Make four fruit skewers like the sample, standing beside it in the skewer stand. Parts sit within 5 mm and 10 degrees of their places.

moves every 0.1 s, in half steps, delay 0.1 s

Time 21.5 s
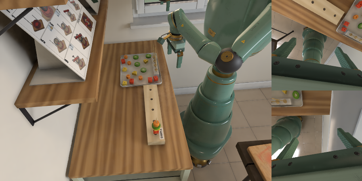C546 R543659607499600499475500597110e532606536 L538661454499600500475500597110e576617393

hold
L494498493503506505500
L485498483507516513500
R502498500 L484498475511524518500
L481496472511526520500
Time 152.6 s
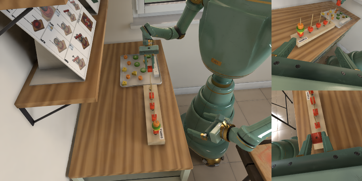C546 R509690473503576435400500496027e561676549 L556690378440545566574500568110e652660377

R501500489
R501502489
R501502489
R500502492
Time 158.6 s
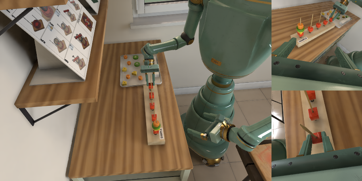C546 R510722471503576435400500496027e573681537 L556690378440545566574500568110e652660377

R500504500
R500504500
hold
R500500500500500500497
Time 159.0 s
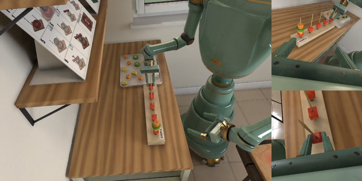C546 R509723471503576435400500496027e573681537 L556690378440545566574500568110e652660377

R500500500500500500497
R500500500500500500497
R500500500500500500497
R502500500500500500497
R502500500500500500497
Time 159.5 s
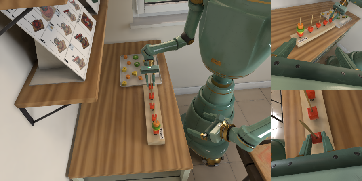C546 R509723471503576435400500496027e573681537 L556690378440545566574500568110e652660377

hold
hold
R500500502500500500513
hold
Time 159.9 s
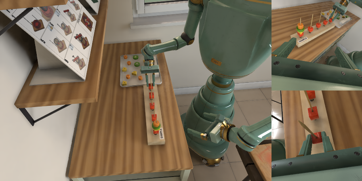C546 R510723471503576435400500496027e573681537 L556690378440545566574500568110e652660377

R500500500
hold
R499496506
R500490518
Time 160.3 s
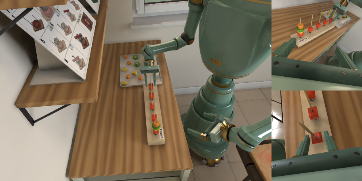C546 R510723471503576435400500496040e573681537 L556690378440545566574500568110e652660377

R501482529
R500478533
R500478533
R499480531e503496520
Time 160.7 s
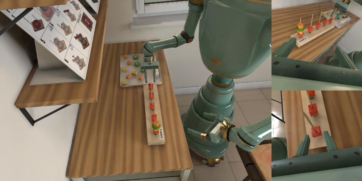C546 R509720477503576435400500496040e574680542 L556690378440545566574500568110e652660377

R499486523
hold
hold
R500500500
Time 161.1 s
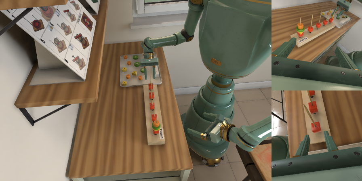C546 R509717481503576435400500496040e574680545 L556690378440545566574500568110e652660377

hold
R499500511502504500503
R496502526508508498500
R494504543514514497497
R494506557517518496500
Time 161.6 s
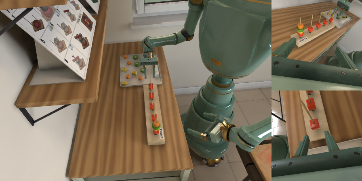C546 R509718484501579438400501500043e575679546 L556690378440545566574500568110e652660377

R494508567519520495500e512492524
R491510572521522495500
R490510575523524494500
R492508576523522494500
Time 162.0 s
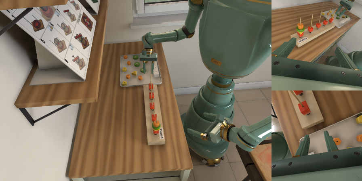C546 R507720499495587451401504517040e576677552 L556690378440545566574500568110e652660377

R493508578522522497503e507492521
R492510576522522497500
R494512574523524494497
R495512573523524494500
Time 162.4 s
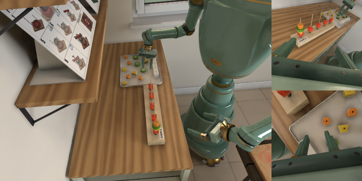C546 R505722515491594467406503534043e578675557 L556690378440545566574500568110e652660377

R496512575523524492497e501494512
R496512575518524491500
R496516577518526491500
R497522581516526490500
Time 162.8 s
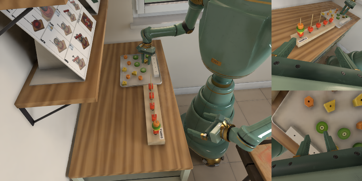C546 R504725532492598483414502551038e578674560 L556690378440545566574500568110e652660377

R499524581514524490500
R500522574514524490500e491496506
R501518562512520491500
R501514547511516493500
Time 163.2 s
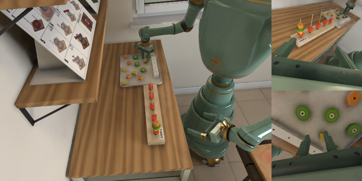C546 R503730548498600495425502566038e576672563 L556690378440545566574500568110e652660377

R502510533507510496500
hold
R501500504
hold
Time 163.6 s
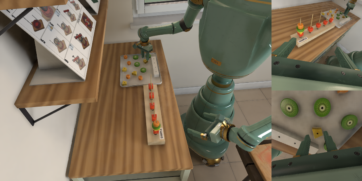C546 R504732554500600499429501570038e575671564 L556690378440545566574500568110e652660377

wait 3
R501498498
hold
hold
R500500500
hold
R500500500500500500503
R498508500
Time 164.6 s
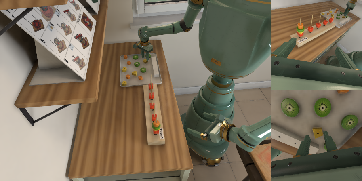C546 R504731553500600499429501570038e575672564 L556690378440545566574500568110e652660377

R497516503500502500497
R497522505
R499524504
R500522502
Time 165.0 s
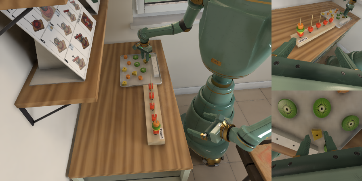C546 R503735554500600499429501571038e574672563 L556690378440545566574500568110e652660377

R500518500
R500512500
R500504500500500500503
hold
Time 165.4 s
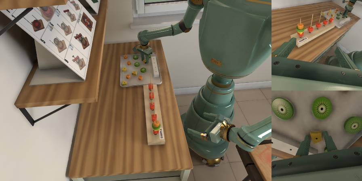C546 R503739554500600499429501571038e574672563 L556690378440545566574500568110e652660377

R500498500500500500497
hold
R500498500500500500497
hold
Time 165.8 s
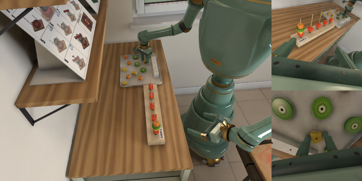C546 R503739554500600499429501571038e574672563 L556690378440545566574500568110e652660377

R500500502500500500497
hold
R500500500500500500497
hold
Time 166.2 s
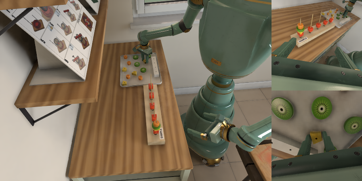C546 R503739554500600499429501571032e574672563 L556690378440545566574500568110e652660377

R500500500500500500497
hold
R502500500500500500497
hold
R500500500500500500497
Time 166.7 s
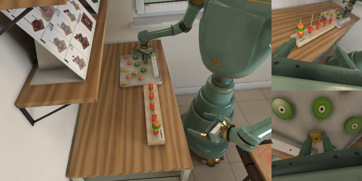C546 R503739554500600499429501571028e574672563 L556690378440545566574500568110e652660377

R500500502500500500497
R500500502500500500497
R500500500500500500497
R500500500500500500497
R500500500500500500497
R500500500500500500497
R500496500500500500497
R500482502500500500497
R502468500500498500497
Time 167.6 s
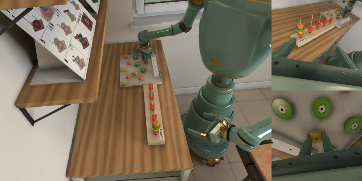C546 R503738554500600499429501571027e574672563 L556690378440545566574500568110e652660377

R501456487500494500497e502498501
R498452474500488500497
R496454451500478500497
R496462433500470500497
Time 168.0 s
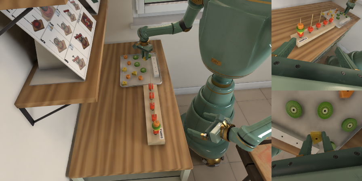C546 R503729550500600499425500566027e574672564 L556690378440545566574500568110e652660377

R492464426500468500497
R490464424500466500497
R492464426500466498497
R494464425500468498497e462506480
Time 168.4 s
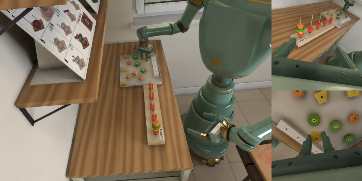C546 R501721534500600500411500546027e569672562 L556690378440545566574500568110e652660377

R498462426500468500497
R503460427498466500497
R509458428498466500497
R511456429500468498497e451484500
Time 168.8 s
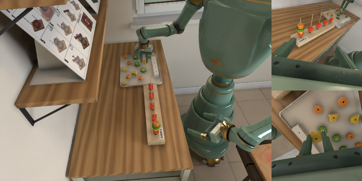C546 R501712518500600499402500522027e561672559 L556690378440545566574500568110e652660377

R516454430500466498497e438472509
R516454432498466499497e429464513
R519456434498468499497e425462506
R521456433500468498497e424458494
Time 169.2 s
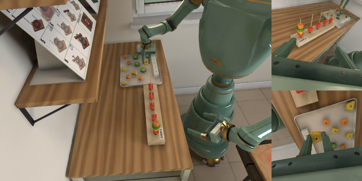C546 R505703503500600500400500497027e548667560 L556690378440545566574500568110e652660377

R522454431500466498500e426458483
R520456429498466499500e427462471
R517466426498470499500
R512476423498472499500e445478446
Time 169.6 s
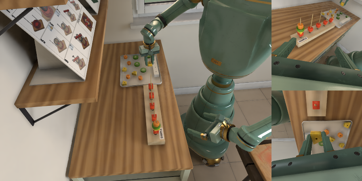C546 R509694489500600500404500472027e532658556 L556690378440545566574500568110e652660377

R506486426498476500500
R502494432498482500500
R502500442498486499500
R504500456500490500500e486498460
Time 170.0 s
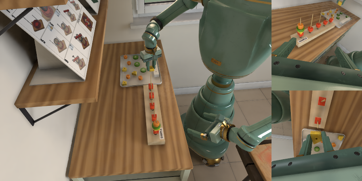C546 R510692473501600500410501457027e523656543 L556690378440545566574500568110e652660377

R502498477
R501498494498498500500
hold
hold
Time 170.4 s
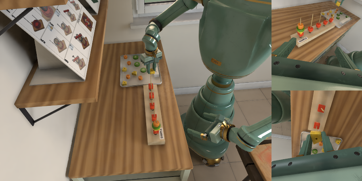C546 R511692469501600500412500453027e521656538 L556690378440545566574500568110e652660377

hold
R501500504
R500504508
R499506511
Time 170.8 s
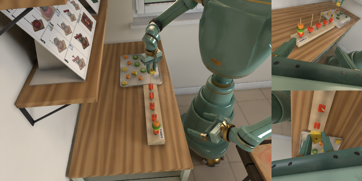C546 R511692470501600499412500453027e522656538 L556690378440545566574500568110e652660377

R498508509
R499510506
R501510504
R500508502
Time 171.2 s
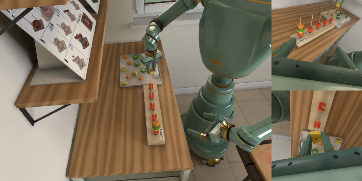C546 R510694471501600499412500453027e523657540 L556690378440545566574500568110e652660377

R500508502
R500508502
R500506500
R500506500
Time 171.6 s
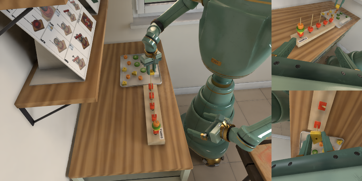C546 R510696471501600499412500453027e524658540 L556690378440545566574500568110e652660377

R500508500
R502510500
R502510501
R500510502
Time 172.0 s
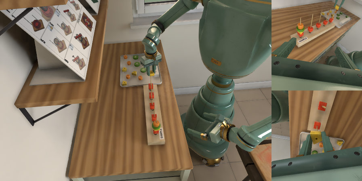C546 R510698471501600499412500453027e526659540 L556690378440545566574500568110e652660377

R499510502
R499510502
R499512502
R498512500
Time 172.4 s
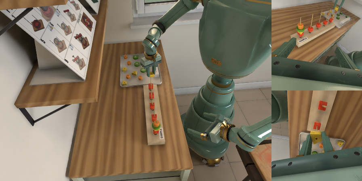C546 R510700472501600499412500453027e527661540 L556690378440545566574500568110e652660377

R498510500
R500510502
R500510502
R500510502
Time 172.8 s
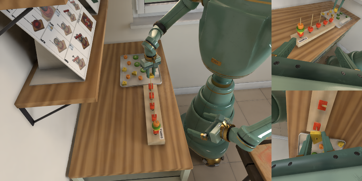C546 R510703472501600499412500453027e528662540 L556690378440545566574500568110e652660377

R499512502
R499512502
R500510502
R500510500e509510496
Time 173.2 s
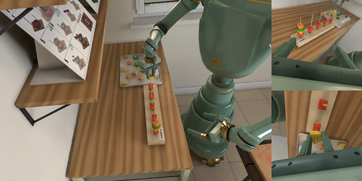C546 R510705472501600499412500453027e530663540 L556690378440545566574500568110e652660377

R500510500
R500510500
R500510500
R500510500
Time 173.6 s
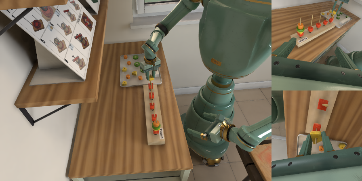C546 R509708472501600499412500453027e531665540 L556690378440545566574500568110e652660377

R500510500
R500510500
R500508502
R500510502
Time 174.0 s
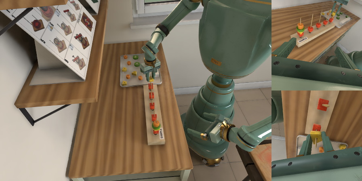C546 R509710472501600499412500453027e532666540 L556690378440545566574500568110e652660377

R500512502
R500512500
R500510500
R502510500
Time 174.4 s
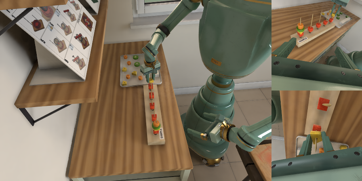C546 R509713472501600499412500453027e533666540 L556690378440545566574500568110e652660377

R502510500
R502510500
R500510500
R500510500
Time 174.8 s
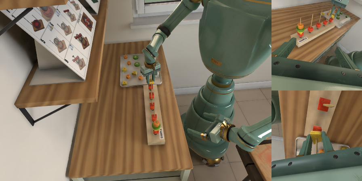C546 R509715472501600499412500453027e534667540 L556690378440545566574500568110e652660377

R500510500
R500510502
R500510502
R500506500
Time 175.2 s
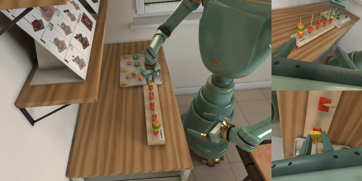C546 R509718472501600499412500453027e535668539 L556690378440545566574500568110e652660377

R500504500
R502504500
R502504501
hold
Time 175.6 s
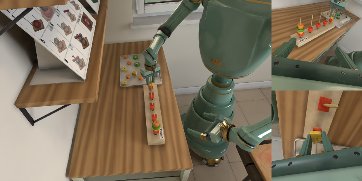C546 R509719472501600499412500453027e536668539 L556690378440545566574500568110e652660377

hold
R500500500500500500515
R500500500500500500513
hold
R499492502e503502497
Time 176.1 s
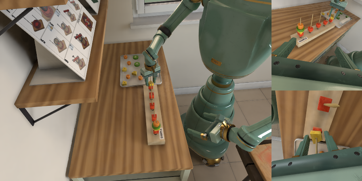C546 R509719472501600499412500453040e536668539 L556690378440545566574500568110e652660377

R497480505
R493474514
R488474526
R485480531
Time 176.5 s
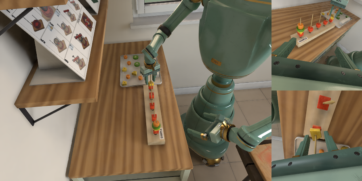C546 R509716473501600499412500453040e535667541 L556690378440545566574500568110e652660377

R485488532
R489494521
R494498510
hold
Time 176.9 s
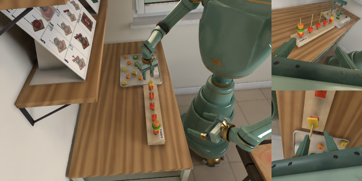C546 R506713479501600499412500453040e534665546 L556690378440545566574500568110e652660377

hold
R496500509500516500503
R490502519500532500500
R488504526500538500496
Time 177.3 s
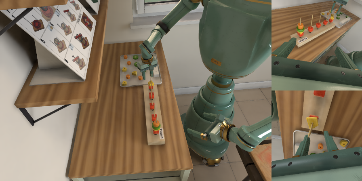C546 R505713480501600499410500457042e534664547 L556690378440545566574500568110e652660377

R488504526500540500497e508500515
R489504523500538500500
R489504523500538500500
R486504526500538500500
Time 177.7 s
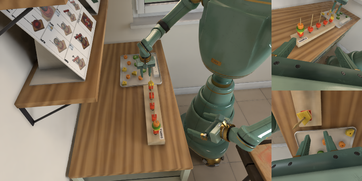C546 R502714485501600499401500485038e535664550 L556690378440545566574500568110e652660377

R486506528500538500500
R488504526500538500503e509500512
R490504525502538500500
R488506526500538500500
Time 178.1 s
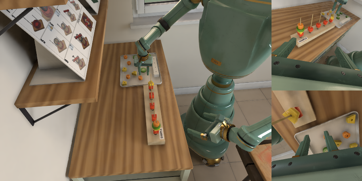C546 R499715491500600499401501514041e536663553 L556690378440545566574500568110e652660377

R486508526500538500500
R488508526500538500500
R489506523500536500503
R489508523500536500500e510504508
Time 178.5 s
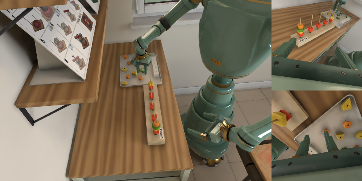C546 R496716496500600499409501542041e538663556 L556690378440545566574500568110e652660377

R489510523500538500497
R489510521500538500500
R489510521500538500497
R489512521500538500500
